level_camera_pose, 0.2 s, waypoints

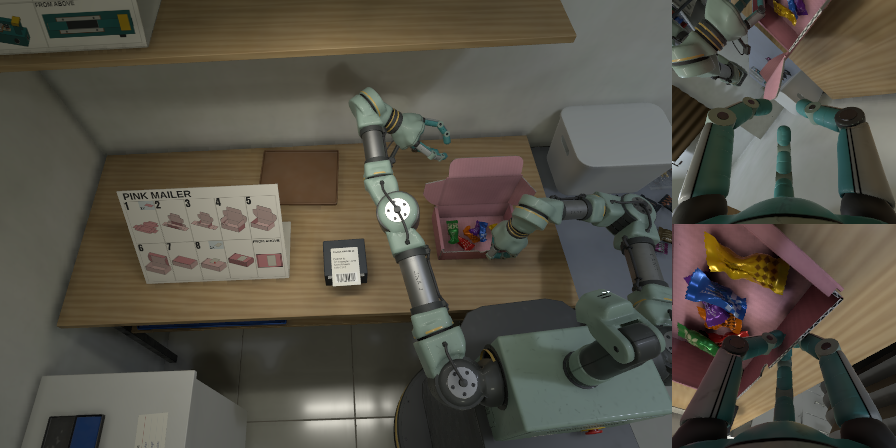R 406 1147 559, -11 99 4, 10 5 -99, 0, tips 0 -8 145, 4 5 145, -5 4 145. L 239 916 754, 82 56 -10, -50 80 33, 32, tips 0 24 146, 21 -12 146, -21 -12 146. Base. Camera 1192, -3 86 50, 100 4 0
R602787390489599504510505401000t500500500i500500500m500500500 L560729438582556490450580533032t500500500i500500500m500500500 B500500500

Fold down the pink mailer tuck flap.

R602790390489599503509504400039t500527480i468480468m532480468 L566735436582555484450582527032t500501500
